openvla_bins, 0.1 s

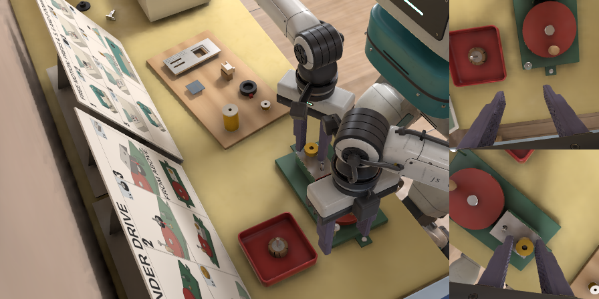R 168 -2 1094, 8 62 78, -83 -40 40, 36. L 197 143 933, 8 61 79, 90 -38 21, 62. Base. Camera 931, -8 -61 -79

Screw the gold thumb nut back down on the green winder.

128 128 128 128 128 128 0 128 128 128 128 128 128 124 128 128 128
